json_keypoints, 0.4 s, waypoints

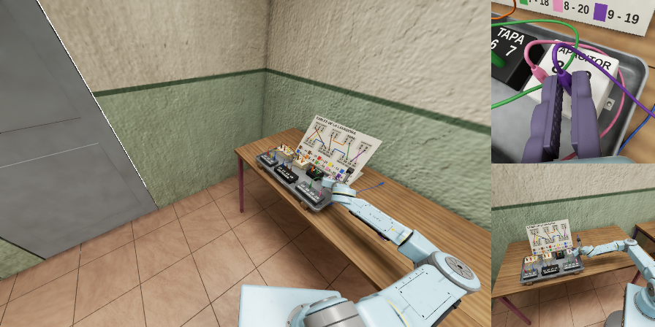R 652 -252 115, 86 -31 -41, -34 -94 0, 9. Base. Camera 25 190 742, 76 5 -65, 6 -100 0
{"arm": {"points": [548.3, -215.5, 163.7, 656.4, -238.8, 115.0, 646.7, -266.0, 115.1]}, "base": [0.0, 0.0, 0.000]}

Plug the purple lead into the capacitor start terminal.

{"arm": {"points": [548.3, -215.5, 161.7, 654.9, -242.9, 113.0, 648.2, -261.8, 113.1]}, "base": [0.0, 0.0, 0.001]}
